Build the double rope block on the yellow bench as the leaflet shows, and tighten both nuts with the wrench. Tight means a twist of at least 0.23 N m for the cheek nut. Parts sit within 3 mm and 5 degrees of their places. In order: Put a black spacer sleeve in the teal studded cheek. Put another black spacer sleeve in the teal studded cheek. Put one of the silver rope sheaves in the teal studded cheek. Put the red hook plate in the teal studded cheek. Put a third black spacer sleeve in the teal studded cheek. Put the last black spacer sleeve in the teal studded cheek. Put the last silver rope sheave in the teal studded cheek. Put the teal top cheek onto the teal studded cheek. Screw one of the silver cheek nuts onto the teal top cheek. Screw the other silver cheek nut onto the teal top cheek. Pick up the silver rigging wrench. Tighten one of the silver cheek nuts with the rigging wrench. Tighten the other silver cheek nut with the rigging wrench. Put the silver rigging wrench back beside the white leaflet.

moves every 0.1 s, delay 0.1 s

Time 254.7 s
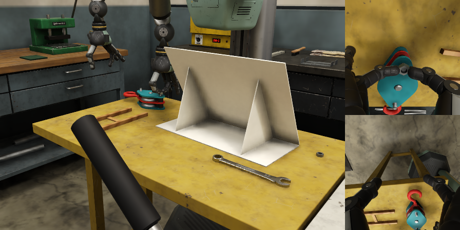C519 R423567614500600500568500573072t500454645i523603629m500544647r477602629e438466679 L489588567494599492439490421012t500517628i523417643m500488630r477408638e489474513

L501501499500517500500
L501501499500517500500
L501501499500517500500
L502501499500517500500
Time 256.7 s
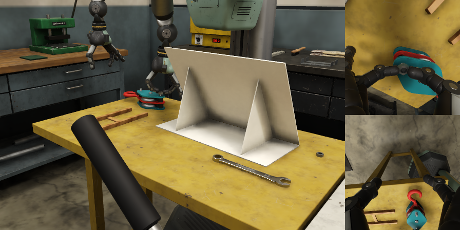C519 R423567614500600500568500573072t500454645i523603629m500544647r477602629e438466680 L490587567489599500401489505012t500517628i523417643m500488631r477408638e491469509

L502501499500517500500e502496498
L502501499500518499500
L501501499500518499500
L501501499500518500500
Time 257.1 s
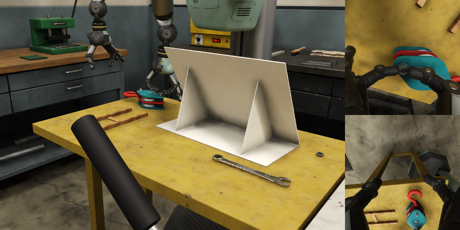C519 R423567614500600500568500573072t500454645i523603629m500544647r477602629e438467680 L490587567490599503405489528012t500517629i523417643m500488631r477408638e492467508

L501501499500518500500
L501502499500519500500
L501502499500519500500
L501501499500518500500
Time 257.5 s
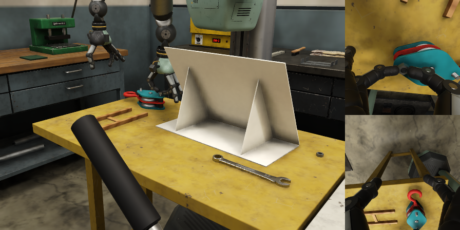C519 R423567614500600500568500573072t500454645i523603629m500544647r477602629e438466680 L490587566491599506416489553012t500517629i523417643m500488631r477408638e493466507

L501501499500518500500e501496500
L501501499500518500500
L501502499500518500500
L501501498500518500500t500498500m500507496
